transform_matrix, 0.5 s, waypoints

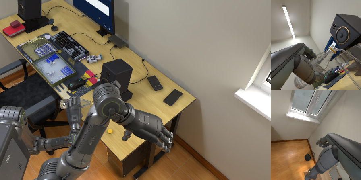R 709 18 659, 0 0 -100, 100 0 0, 114, tips 18 -13 147, 25 124 148, 5 125 149, -15 125 145, -33 123 122. L 305 566 110, -17 92 -35, 6 -34 -94, 50, tips 21 -20 148, 25 -88 149, 5 -88 150, -14 -89 144, -32 -83 130. Camera 670 -416 1415, 0 65 -76, 100 4 3
right matrix: 0.000 1.000 -0.002 0.709 1.000 0.000 -0.002 0.018 -0.002 -0.002 -1.000 0.659; gripper: 0.114; thumb: 0.018 -0.013 0.147; index: 0.025 0.124 0.148; middle: 0.005 0.125 0.149; ring: -0.015 0.125 0.145; little: -0.033 0.123 0.122
left matrix: 0.984 0.062 -0.167 0.305 0.179 -0.342 0.922 0.566 0.000 -0.938 -0.348 0.110; gripper: 0.050; thumb: 0.021 -0.020 0.148; index: 0.025 -0.088 0.149; middle: 0.005 -0.088 0.150; ring: -0.014 -0.089 0.144; little: -0.032 -0.083 0.130

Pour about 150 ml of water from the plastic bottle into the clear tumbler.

right matrix: 0.000 1.000 -0.001 0.709 1.000 0.000 -0.001 0.018 -0.001 -0.001 -1.000 0.659
left matrix: 0.984 0.026 -0.179 0.305 0.177 -0.340 0.924 0.565 -0.037 -0.940 -0.338 0.114; gripper: 0.035; thumb: 0.022 -0.061 0.137; index: 0.025 -0.066 0.144; middle: 0.005 -0.075 0.146; ring: -0.014 -0.086 0.144; little: -0.032 -0.082 0.130
